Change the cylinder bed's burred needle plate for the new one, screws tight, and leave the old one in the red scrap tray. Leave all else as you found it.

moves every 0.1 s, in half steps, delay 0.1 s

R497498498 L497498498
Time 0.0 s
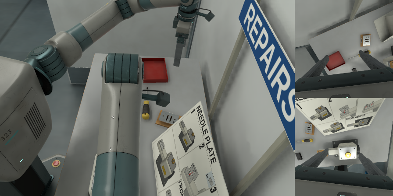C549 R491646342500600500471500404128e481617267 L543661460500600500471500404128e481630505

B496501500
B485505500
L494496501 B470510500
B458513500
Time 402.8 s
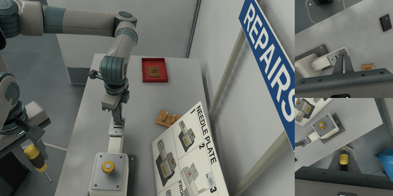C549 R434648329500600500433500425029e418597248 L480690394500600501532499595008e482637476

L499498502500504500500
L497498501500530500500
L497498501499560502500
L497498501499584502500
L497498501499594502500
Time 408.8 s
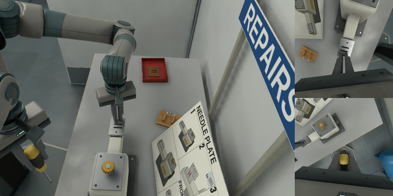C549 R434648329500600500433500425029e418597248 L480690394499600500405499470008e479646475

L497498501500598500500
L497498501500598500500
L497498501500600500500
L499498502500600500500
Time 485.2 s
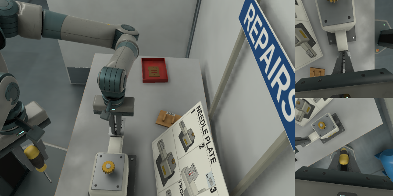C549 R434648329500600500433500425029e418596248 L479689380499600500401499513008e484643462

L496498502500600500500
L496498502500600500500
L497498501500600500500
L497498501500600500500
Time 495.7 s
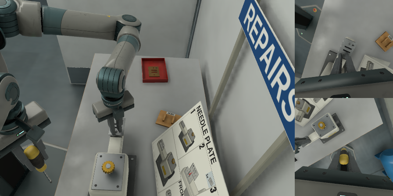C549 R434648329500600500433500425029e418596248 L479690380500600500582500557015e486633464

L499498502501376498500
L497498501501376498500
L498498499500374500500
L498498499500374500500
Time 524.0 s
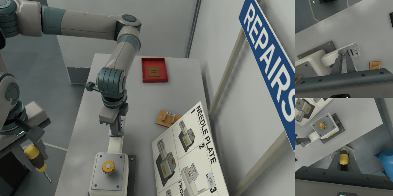C549 R434648329500600500433500425029e418596248 L479690380500600501522499598015e486633464

L497498501498374499500
L497498501498376499500
L497498501500376500500
L497498501500374500500
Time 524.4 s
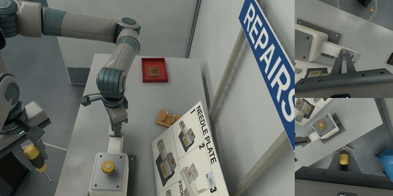C549 R434648329500600500433500425029e418596248 L479690380500600500450500586015e485637463

L497498501500374500500
L497498501500374500500
L499500502500376500500
L500498500500376500500
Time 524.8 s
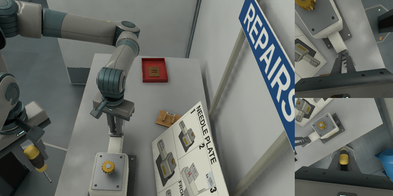C549 R434648329500600500433500425029e418596248 L479690380499600500404499529015e485640463

L499500502500394500500
L497498501500432500500
L497498501
hold
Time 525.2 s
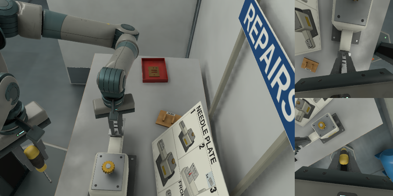C549 R434648329500600500433500425029e418596248 L479690380499600500403499474015e484643463

hold
hold
L497498501500500500494
hold
hold
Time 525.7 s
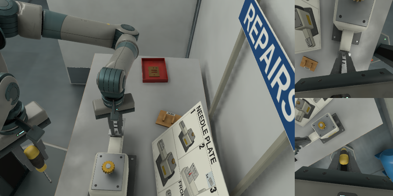C549 R434648329500600500433500425029e418596248 L479690380499600500404499472014e484643462

L497498501500500500497
hold
hold
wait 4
L497498501500512500500
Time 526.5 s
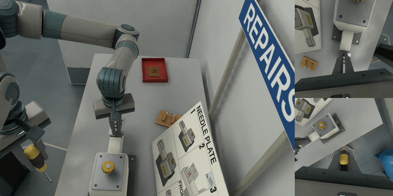C549 R434648329500600500433500425029e418596248 L479690380499600500404499472008e484643462

L497498501500536500500
L497498501500560500500
L498498499500560500500
L498498499500540500500
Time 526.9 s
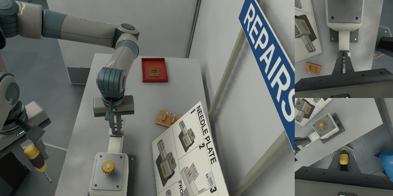C549 R434648329500600500433500425029e418596248 L479690380499600500400500494008e484642463

hold
L497498501500506500500
hold
hold
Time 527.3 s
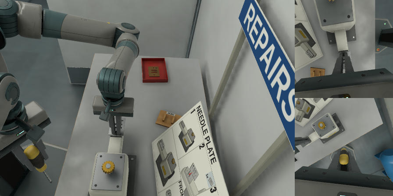C549 R434648329500600500433500425029e418596248 L479690380499600501400499507008e484642462

L497498501500500500507
hold
hold
hold
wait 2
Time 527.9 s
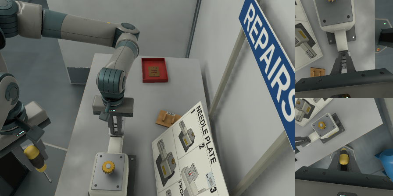C549 R434648329500600500433500425029e418596248 L479690380499600501400499507015e484641462

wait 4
R498498506 L499494502500500500503
R501498513 L499488502500500500507e505480503
R504498522 L499478502e510460507
R509496533 L499470502498500499509e513442509
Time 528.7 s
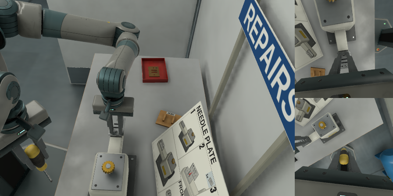C549 R435648330500600500433500425029e419596248 L479689380499600501400499507022e484641463

R515494546 L499462504497500501500e513432513
R519492558 L501460510494500501505e508434524
R524490572 L501466520487500501500
R529490579 L498478528483500501505
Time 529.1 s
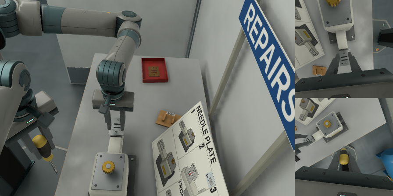C549 R438647338500600500433500425029e425595255 L480683381499600499400499507036e487630465

R528490584 L497488537477500502500
R527490583 L498494539476500501505
R526492580 L497496541473498501500
R528492577 L497498541473498501505
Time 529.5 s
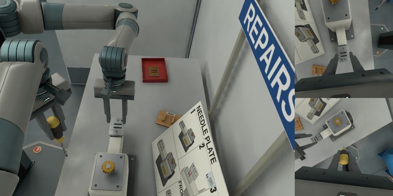C549 R443646352500600500433500425029e436593268 L480681387499599486400500507046e483629478

R530490578e539488572 L498498539474498502500
R532490574e534486571 L498498539476500501505
R539492567501502498500 L495498540476500501500
R547496555501504498500 L498496539473500501505
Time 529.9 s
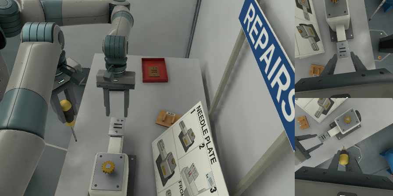C549 R449644365500600499433499425029e443590281 L480681394498596471400500506056e475631495

R559500542501504498500 L497496541473500501500
R567502533501506498500 L497496541473498501505
R573504527501506498500 L496496543474498502500
R576504527501506498500 L496496543474500502504
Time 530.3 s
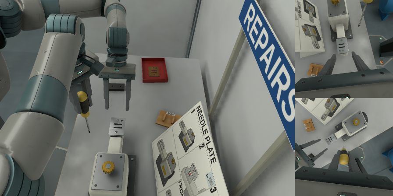C549 R459645373500600500431499427029e447590289 L479681401498590456400500505066e463632511

R576506527501506498500 L498500542476500501500
R575510528499506497500 L503506543476500501500
R564516523 L506516542476500501500
R553520518499504497500 L507522540478498500500
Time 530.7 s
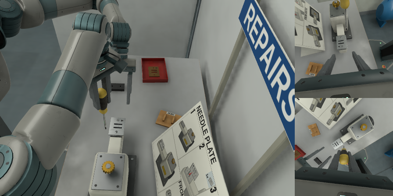C549 R473646378499600500429499430029e450592296 L480682409497582443400500505070e450631524

R534524511 L508526534483498501500
R518528505501502498500 L507524526486498500500
R509524501 L505518518
R503516499 L502510511494500498500
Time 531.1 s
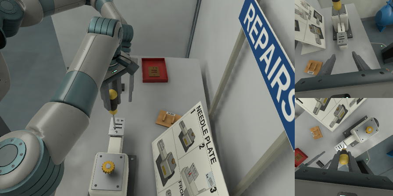C549 R479651380500600500428500431029e451595300 L481686415497576435400500505070e441629532

hold
R498502499
L497498501
hold
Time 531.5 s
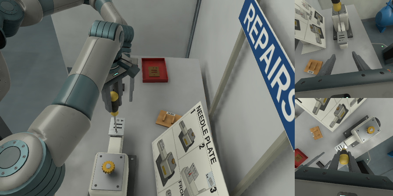C549 R480653380500600500428500431029e451596300 L482687416497574433400501505070e439628533

R497498498
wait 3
R498496496 L497498498
hold
hold
R497498498
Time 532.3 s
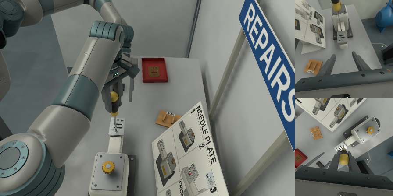C549 R480653380500600500428500431029e451596300 L481687416497574433400501505070e439628533

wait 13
R496496499
hold
hold
R497498501
hold
hold
hold
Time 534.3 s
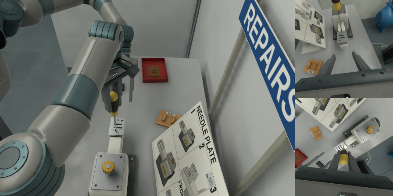C549 R479653380500600500428500431029e451596300 L481687416497574433400501505070e439628533

R497498498
R497500498
hold
R497502498
R497502498
R497502498
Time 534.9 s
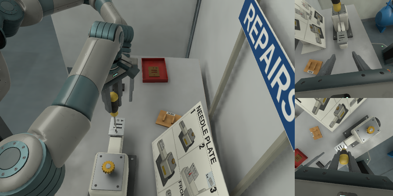C549 R479653380500600500428500431029e451597300 L481687416497574433400501505070e439628533

R498502499
R498502499
R497502501
R496502499
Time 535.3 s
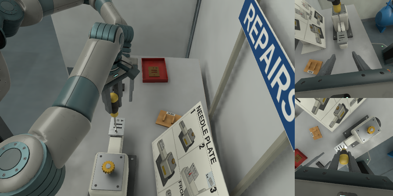C549 R479654380500600500428500431029e452597300 L481687416497574433400501505070e439628533

R496502499
R497502498
hold
R497502498
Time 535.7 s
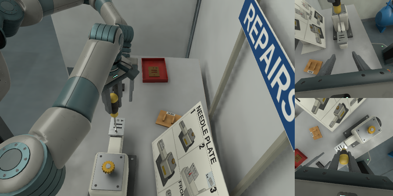C549 R479655380501600500428501431029e452597300 L481687416497574433400501505070e439628533

hold
hold
R498498499500500500500
hold
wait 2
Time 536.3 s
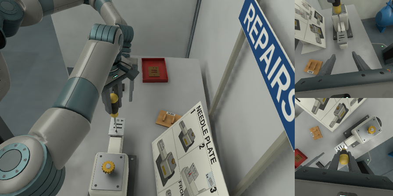C549 R479655380501600500428501431029e452598300 L481687416497574433400501505070e439628533

hold
R496496499
hold
R496494499
R496492499
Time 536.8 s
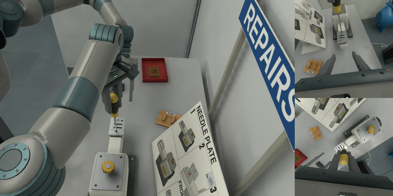C549 R479655380501600500428501431029e452597300 L481687416497574433400501505070e439628533

hold
R497494498
hold
hold
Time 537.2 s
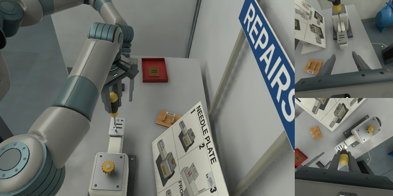C549 R479654380501600500428501431029e452597300 L481687416497574433400501505070e439628533

hold
hold
hold
hold
hold
hold
hold
hold
R498496499
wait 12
R497496498
hold
hold
R497498498
hold
hold
hold
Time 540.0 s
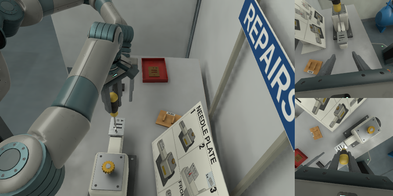C549 R479653380501600500428501431029e451597300 L481687416497574433400501505070e439628533

R498500499
R498502499
R498504499
R496506499
R496504499
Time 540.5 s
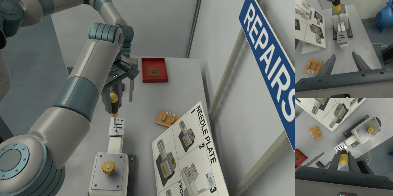C549 R479654380501600500428501431029e451597300 L481687416497574433400501505070e439628533

R496504499
R500504500499500502500
R500504500
hold
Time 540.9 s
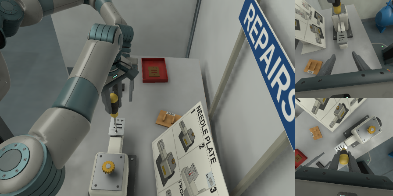C549 R479655380501600500428501431029e452598300 L481687416497574433400501505070e439628533

hold
R497502498
R498498499
hold
hold
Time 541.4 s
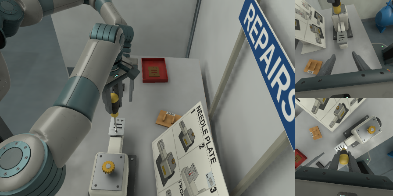C549 R480655380500600500428500431029e452597301 L481687416497574433400501505070e439629533

R497498498
hold
R498498499500500500500
hold
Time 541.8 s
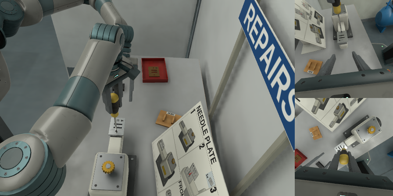C549 R480655380500600500428500431029e452597301 L481687416497574433400501505070e439628533

hold
hold
hold
R497498498
R497500498
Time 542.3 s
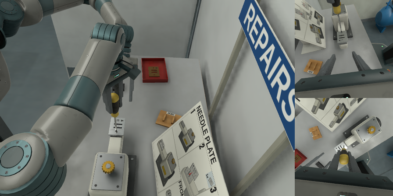C549 R480655380500600499428499431029e452597301 L481687416497574433400501505070e439628533

hold
R497502498
R498502499500504500500
R498502499500510500500
R498502499500516500500
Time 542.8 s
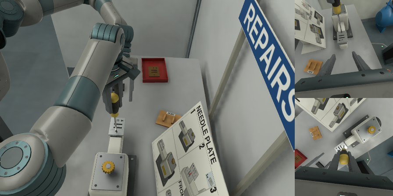C549 R480655380500600500427500432029e452597301 L481687416497574433400501505070e439628533

R498502499500518500500
R498502499500520500500
R498502499500520500500
R495502497501522498500
